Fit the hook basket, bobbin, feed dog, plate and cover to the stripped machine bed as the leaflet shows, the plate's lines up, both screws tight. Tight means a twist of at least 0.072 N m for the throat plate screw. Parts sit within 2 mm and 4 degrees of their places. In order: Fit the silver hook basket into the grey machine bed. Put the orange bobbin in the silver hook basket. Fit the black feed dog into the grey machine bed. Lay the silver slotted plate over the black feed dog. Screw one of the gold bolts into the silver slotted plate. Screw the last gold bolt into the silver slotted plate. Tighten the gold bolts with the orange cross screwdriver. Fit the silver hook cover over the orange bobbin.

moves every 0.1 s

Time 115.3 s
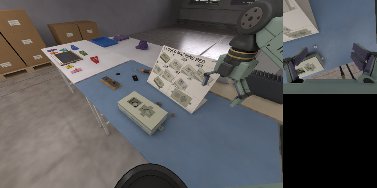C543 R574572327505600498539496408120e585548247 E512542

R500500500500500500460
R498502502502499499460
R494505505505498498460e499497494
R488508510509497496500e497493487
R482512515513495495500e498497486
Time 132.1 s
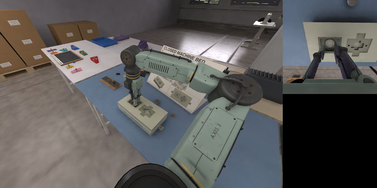C543 R488606355500600500573500432027e564554307 E512542

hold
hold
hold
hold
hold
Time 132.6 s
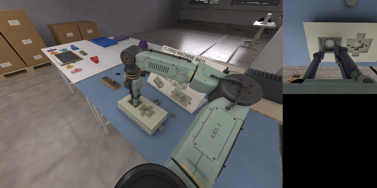C543 R488606355500600500573500432027e564554307 E512542

hold
hold
hold
hold
hold
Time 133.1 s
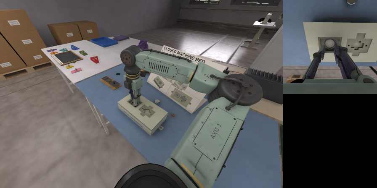C543 R488606355500600500573500432027e564554307 E512542

hold
hold
hold
hold
hold
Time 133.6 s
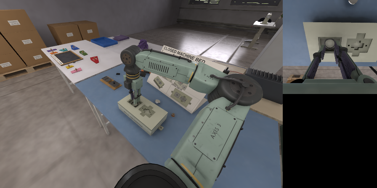C543 R488606355500600500573500432027e564554307 E512542

hold
hold
hold
hold
hold
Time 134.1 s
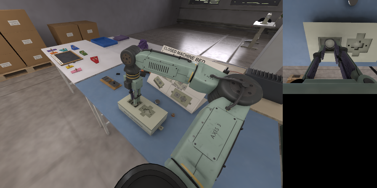C543 R488606355500600500573500432027e564554307 E512542

hold
hold
hold
hold
hold
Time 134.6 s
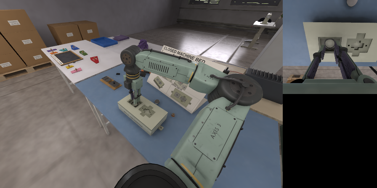C543 R488606355500600500573500432027e564554307 E512542

hold
hold
hold
hold
hold
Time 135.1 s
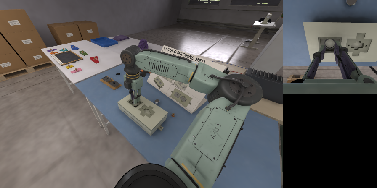C543 R488606355500600500573500432027e564554307 E512542

hold
hold
hold
hold
hold
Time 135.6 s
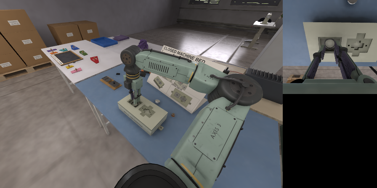C543 R488606355500600500573500432027e564554307 E512542

hold
hold
hold
hold
hold
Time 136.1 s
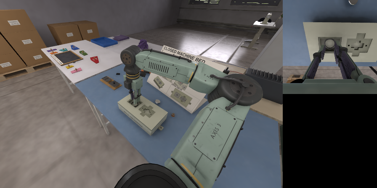C543 R488606355500600500573500432027e564554307 E512542

hold
hold
hold
hold
hold
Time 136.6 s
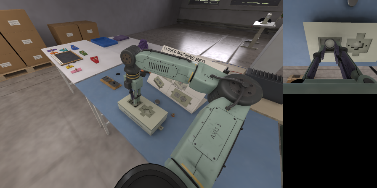C543 R488606355500600500573500432027e564554307 E512542

hold
hold
hold
hold
hold
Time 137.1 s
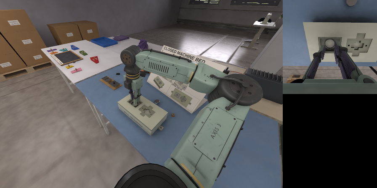C543 R488606355500600500573500432027e564554307 E512542

hold
hold
hold
hold
hold
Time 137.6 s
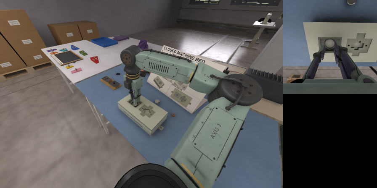C543 R488606355500600500573500432027e564554307 E512542

hold
hold
hold
hold
hold
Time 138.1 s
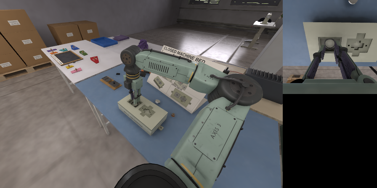C543 R488606355500600500573500432027e564554307 E512542

hold
hold
hold
hold
hold
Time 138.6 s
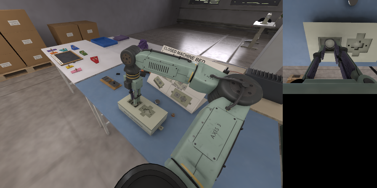C543 R488606355500600500573500432027e564554307 E512542

hold
hold
hold
hold
hold
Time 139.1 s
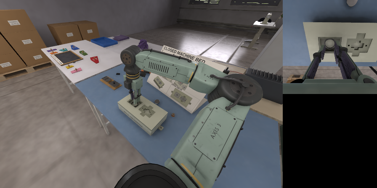C543 R488606355500600500573500432027e564554307 E512542

hold
hold
hold
hold
hold
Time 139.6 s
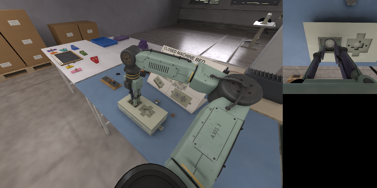C543 R488606355500600500573500432027e564554307 E512542

hold
hold
hold
hold
hold
